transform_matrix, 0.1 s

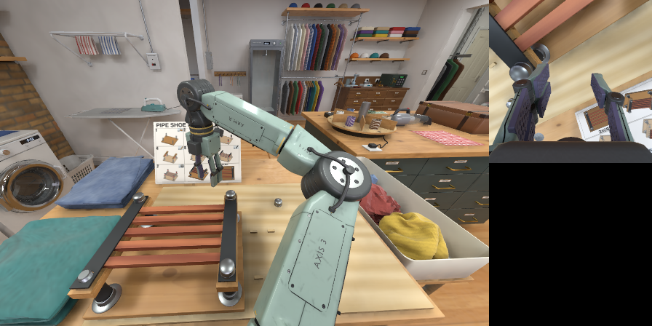R 686 -50 197, 0 0 -100, 74 67 0, 54. Base. Camera 242 -28 510, 81 -26 -52, -31 -95 0
matrix: -0.667 0.745 0.004 0.686 0.745 0.667 0.002 -0.050 -0.001 0.004 -1.000 0.197; gripper: 0.054
base: 0.000 0.000 0.000

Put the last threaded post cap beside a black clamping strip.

matrix: -0.851 0.525 0.002 0.678 0.525 0.851 -0.006 -0.108 -0.004 -0.004 -1.000 0.196
